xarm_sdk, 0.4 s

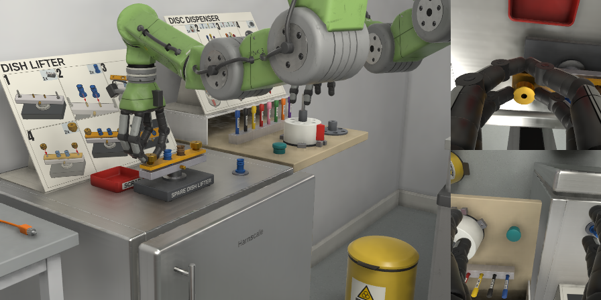R 354 -395 173, 0 0 -100, 0 100 0, 126, tips 18 -74 147, 18 74 147, -18 74 147, -18 -74 147. L 541 27 94, 0 0 -100, -3 -100 0, 0, tips 18 4 145, 18 -6 146, -18 -19 146, -18 16 146. Base. Camera -214 927 422, 51 -82 -27, -85 -53 1
right.set_servo_cartesian([354.2, -394.9, 172.5, 180.0, 0.1, 180.0])
right.set_gripper_position(850)
right.move_thumb(18.4, -73.8, 146.7)
right.move_index(18.4, 73.6, 146.7)
right.move_middle(-18.4, 73.6, 146.7)
right.move_ring(-18.4, -73.6, 146.7)
left.set_servo_cartesian([540.6, 26.9, 93.5, -180.0, -0.2, -2.0])
left.set_gripper_position(0)
left.move_thumb(18.3, 3.9, 145.4)
left.move_index(18.4, -6.2, 145.6)
left.move_middle(-18.4, -19.1, 146.0)
left.move_ring(-18.4, 16.0, 146.1)
base.move(0.0, 0.0, 0.0)

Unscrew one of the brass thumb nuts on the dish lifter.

right.set_servo_cartesian([354.1, -394.5, 172.7, 180.1, 0.1, 180.0])
left.set_servo_cartesian([536.2, 39.3, 93.8, -180.0, -0.2, 40.0])
left.move_thumb(18.3, -11.6, 136.5)
left.move_index(18.4, 17.1, 132.3)
left.move_middle(-18.4, 5.6, 134.7)
left.move_ring(-18.4, -9.9, 133.5)
base.move(0.0, -0.1, 0.0)
